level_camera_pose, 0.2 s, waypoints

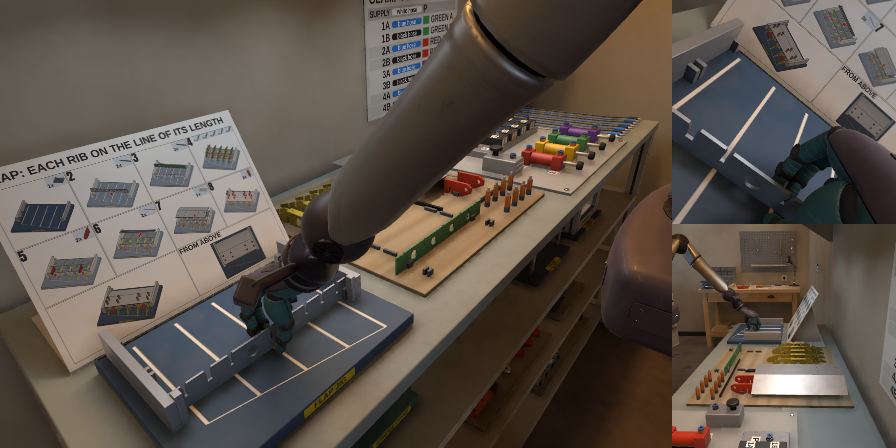R -114 407 464, -4 100 2, -75 -5 66, 17, tips 15 31 124, 24 63 125, 6 63 125, -10 40 63, -22 40 57. Base. Camera 444, -3 46 89, 100 7 0
R471602366496600502425495566017t500500500i500500500m500500500r500500500l500500500 B500500500

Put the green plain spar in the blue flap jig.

R471600366496600503425495566017t500499500r500500503l501499503 B500500501
